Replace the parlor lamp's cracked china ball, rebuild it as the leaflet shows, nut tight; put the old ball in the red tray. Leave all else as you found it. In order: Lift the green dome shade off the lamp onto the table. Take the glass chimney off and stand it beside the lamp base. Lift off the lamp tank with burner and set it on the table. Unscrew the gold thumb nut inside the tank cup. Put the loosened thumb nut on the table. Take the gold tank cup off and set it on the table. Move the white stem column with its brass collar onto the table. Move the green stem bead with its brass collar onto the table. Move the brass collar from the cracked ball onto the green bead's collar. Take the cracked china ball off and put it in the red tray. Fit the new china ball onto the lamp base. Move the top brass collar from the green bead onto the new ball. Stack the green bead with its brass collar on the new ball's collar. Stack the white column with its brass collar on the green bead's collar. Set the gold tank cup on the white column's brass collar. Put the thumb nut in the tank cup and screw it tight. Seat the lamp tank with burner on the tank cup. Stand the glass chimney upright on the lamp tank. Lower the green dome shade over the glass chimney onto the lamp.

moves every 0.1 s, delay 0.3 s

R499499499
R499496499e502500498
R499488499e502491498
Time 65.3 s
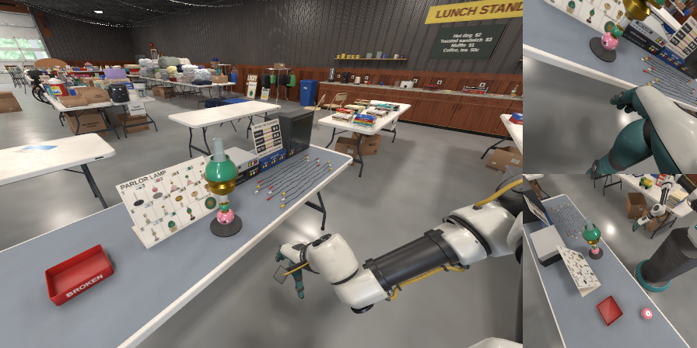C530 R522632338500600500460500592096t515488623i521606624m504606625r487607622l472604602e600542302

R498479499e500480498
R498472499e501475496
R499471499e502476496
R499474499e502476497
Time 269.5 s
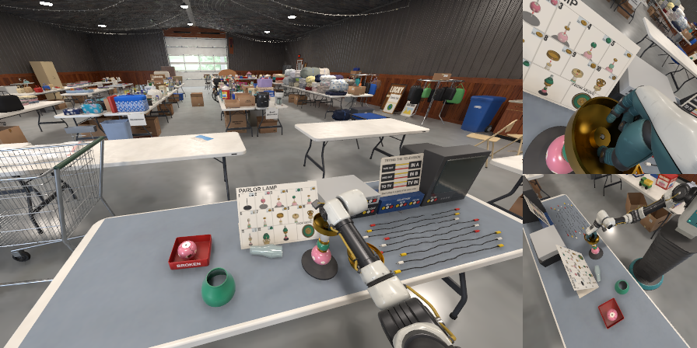C528 R565640404500600506503494600024t511519624i515571625m506544574r490540566l479539559e573616300

R524499508509501499500
R505498514515500500500
R480497511511500500500
R469497501502500500500
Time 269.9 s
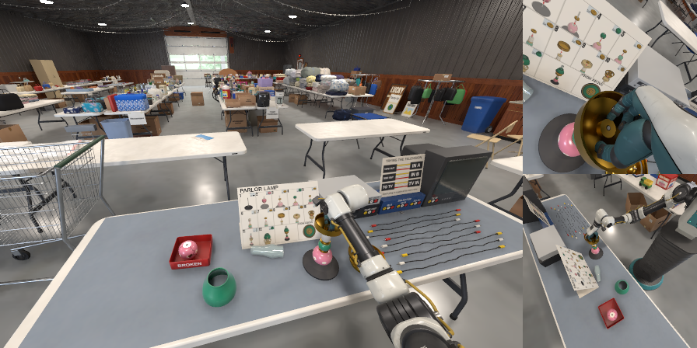C528 R569640399500600494503506600021t516523624i515574626m506544574r490540566l479539559e576614301

R475498489491500500500
R494499484486500500500t506505500
R518499487489500500500t502502500
R528498496498500500500
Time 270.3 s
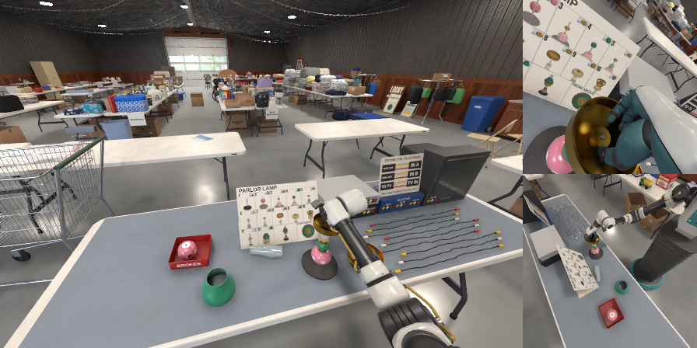C528 R564640404500600506503494600023t511519624i515570625m506544574r490540566l479539559e572616301

R523498508509500500500t499499500
R505498514514500500500
R481498511511500500500
R470498501502500500500
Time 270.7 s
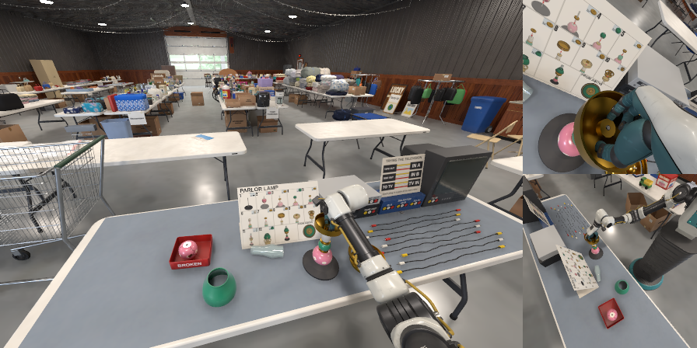C528 R569640399500600494503506600020t516524624i515574626m506544574r490540566l479539559e576614301

R475498488491500500500t503502500
R493498483486500500500t506505500
R517499487489500500500t502502500
R529499497499500500500
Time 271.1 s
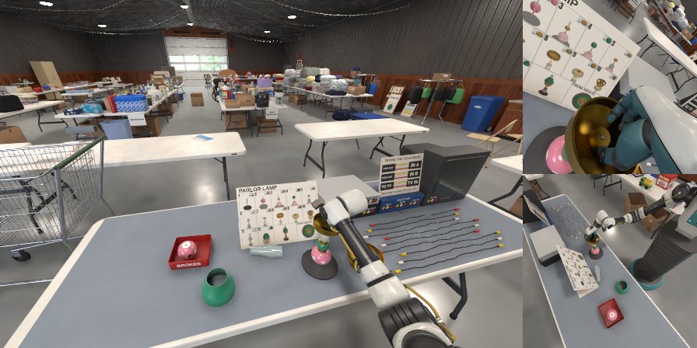C528 R566640404500600507503493600023t510519624i515571625m506544574r490540566l479539559e573616300

R524499508509501499500
R505498514514501500500t499500500
R480497511511500500500
R470498501502500500500
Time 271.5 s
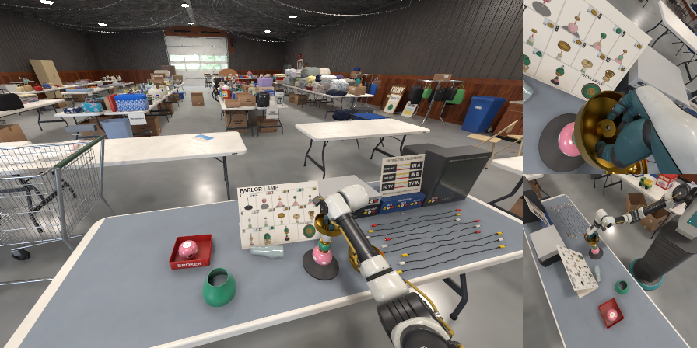C528 R569640399500600494503506600021t516523624i515574626m506544574r490540566l479539559e576614301

R475498489491500500500
R494498484486500500500t506505500
R517499487489500500500t502502500
R529499496498500500500
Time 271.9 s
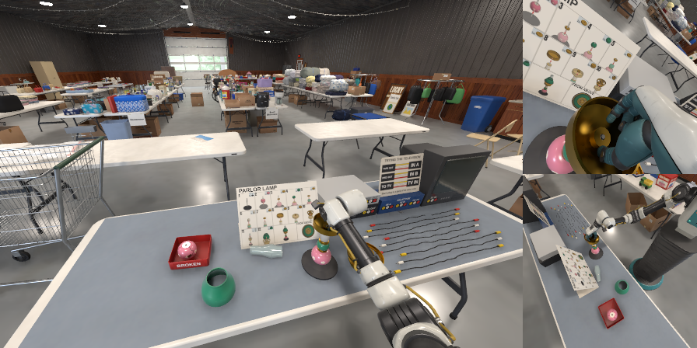C528 R565640404500600506504494600023t510519625i515570625m506544574r490540566l479539559e573617300

R524499508509500500500t499499500
R505498514514500500500
R481498511511500500500
R469498501502500500500
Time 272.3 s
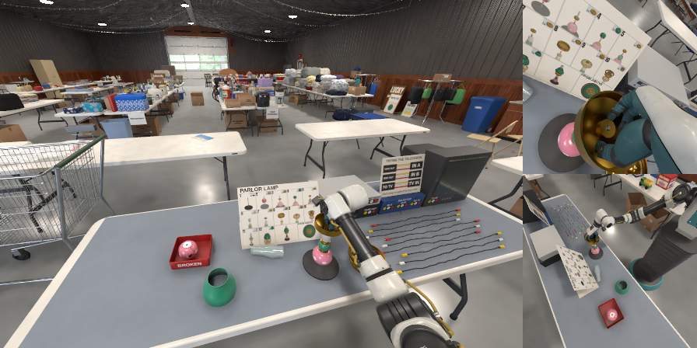C528 R567640399500600494503506600020t516524625i515574626m506544574r490540566l479539559e576614301

R474498489491500500500t503502500
R493498484486500500500t506505500
R518499487t502502500
R529499496499500500500
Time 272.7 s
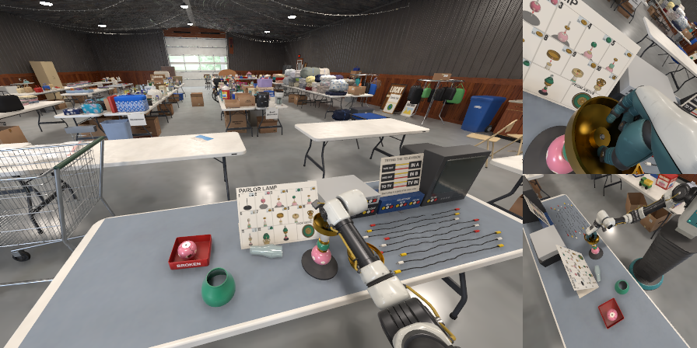C528 R565640404500600506503494600023t510519625i515570625m506544574r490540566l479539559e573616300

R524499508509500499500
R504498514514500500500
R481497511
R469498501501500500500
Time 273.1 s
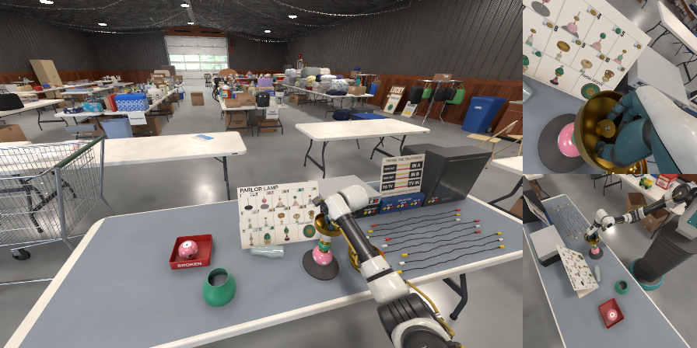C528 R569640399500600495503505600020t516523625i515574626m506544574r490540566l479539559e576614301

R475498489491500500500
R493498484487500500500
R518498487490500500500
R529499496498500501500
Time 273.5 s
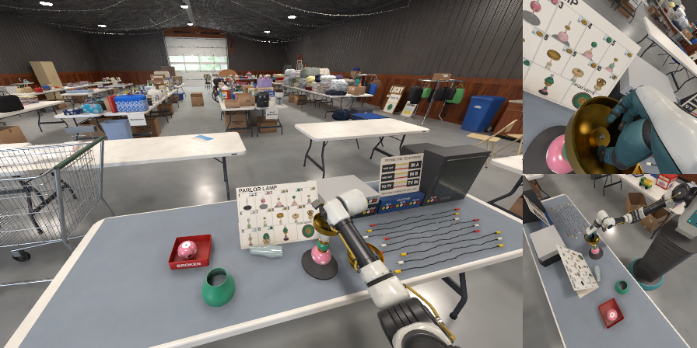C528 R566640404500600506503494600023t511519625i515570625m506544574r490540566l479539559e572616301

R524499508509501500500
R504499514514501499500
R480498511511500499500
R469498501501500500500
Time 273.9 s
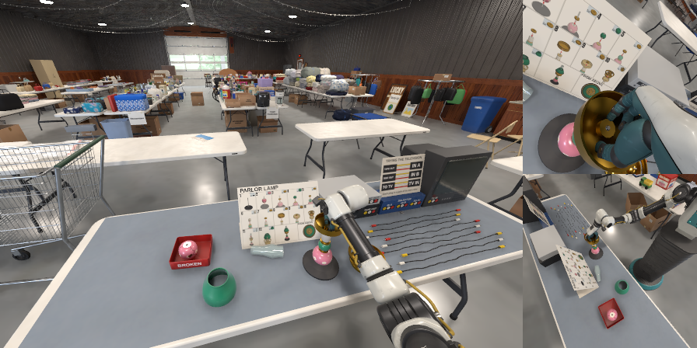C528 R567640399500600494503506600020t515523625i515574626m506544574r490540566l479539559e576614301

R475498489491500501500
R494498484486500500500
R518499487490500500500
R529498496499500500500
